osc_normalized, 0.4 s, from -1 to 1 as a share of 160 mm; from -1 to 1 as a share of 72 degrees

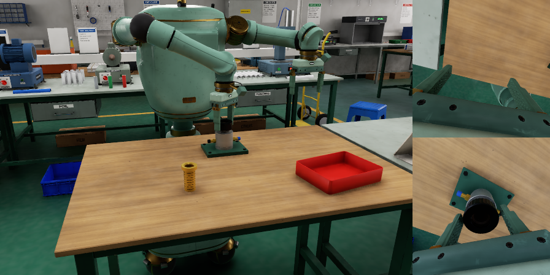R 452 54 901, 0 0 -100, 60 -80 0, 73. L 393 415 989, 0 0 -100, 0 -100 0, 110. Base. Camera 1519 -322 1243, -91 26 -33, 28 96 -1

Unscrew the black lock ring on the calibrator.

[-0.001, -0.002, -0.002, -0.001, 0.001, -0.613, -0.32, 0.000, 0.000, 0.000, 0.000, 0.000, 0.000, -1.00, 0.000, 0.000, 0.000]
